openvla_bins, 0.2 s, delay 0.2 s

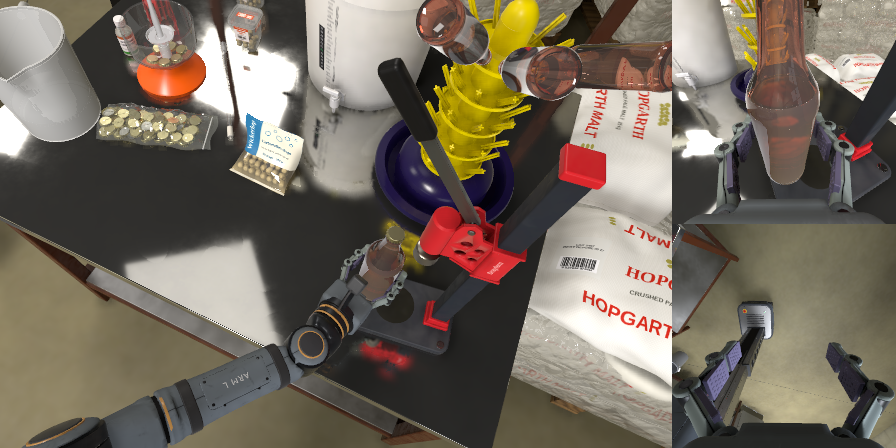R 223 648 67, -7 46 88, 35 84 -41, 106. L 85 78 830, 59 -52 62, 77 59 -23, 69. Camera 896, 7 -46 -88

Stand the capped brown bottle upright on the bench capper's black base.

128 128 128 128 128 128 255 128 128 128 128 128 128 140
